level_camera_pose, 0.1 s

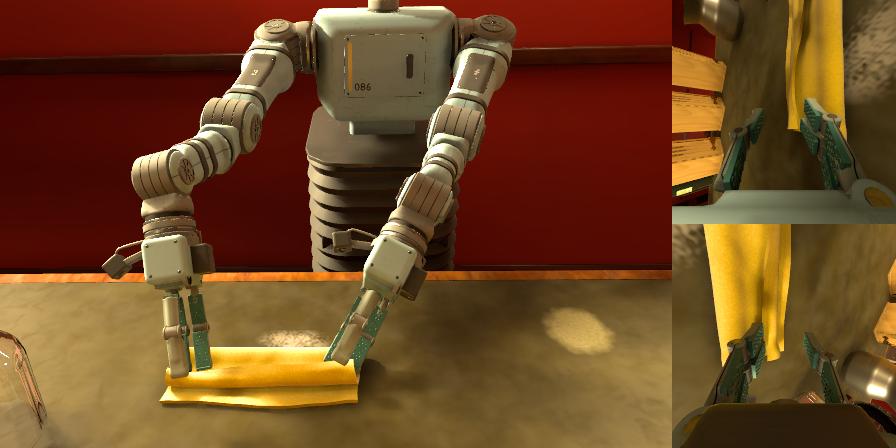R -193 446 533, 14 81 -57, 0 -57 -82, 52. L 1 443 537, -48 58 -66, 1 75 66, 50. Camera 1271, -1 45 89, 100 2 0
R452611383514581443500443418052 L500611384452558434501575566050

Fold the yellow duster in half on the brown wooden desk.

R451605384514581443499443418070 L501605385451560437500573569068
